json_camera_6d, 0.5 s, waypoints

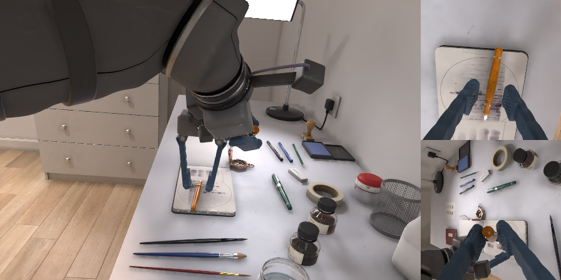R 60 -10 465, 31 32 90, 9 93 -36, 17. L -27 95 670, -8 92 39, -99 -11 5, 33. Camera 400, 8 -92 -39
{"right": {"position": [0.060, -0.010, 0.465], "rotation": [0.948, -0.190, -0.255, 0.088, 0.927, -0.364], "gripper": 0.017}, "left": {"position": [-0.027, 0.095, 0.670], "rotation": [-0.091, 0.386, -0.918, -0.993, -0.107, 0.054], "gripper": 0.033}}

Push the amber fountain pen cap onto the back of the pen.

{"right": {"position": [0.060, -0.010, 0.465], "rotation": [0.948, -0.190, -0.255, 0.088, 0.927, -0.364], "gripper": 0.007}, "left": {"position": [-0.028, 0.106, 0.675], "rotation": [-0.092, 0.386, -0.918, -0.993, -0.107, 0.054], "gripper": 0.027}}
